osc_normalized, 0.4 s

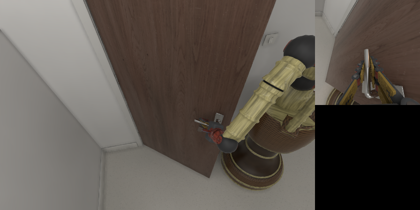R 367 429 1012, 61 -49 -62, 11 -72 68, 14. Camera 162 959 1904, 44 -44 -79, -79 -60 -11

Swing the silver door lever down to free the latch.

[0.007, 0.272, 0.027, 0.042, -0.126, -0.102, 0.99]
